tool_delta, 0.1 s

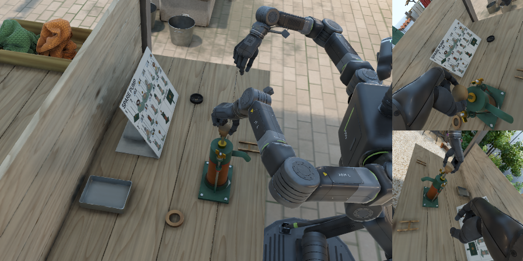R 245 897 1234, -5 100 -7, -66 -9 -75, 10, tips 15 29 124, 15 64 126, 7 44 74, -9 40 66, -21 39 59. L 153 928 937, 0 100 -1, 72 -1 -69, 22, tips 16 -21 124, 15 -73 125, 7 -44 63, -10 -41 57, -21 -41 52. Base. Camera 2000, 4 71 70, 100 -6 0

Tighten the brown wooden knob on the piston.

R500500500500500500501t500500500i499500500m500500500r500500500l500500500 L499500500500501546485t500477494i503523494m500499500r499499499l500499499 B500500500
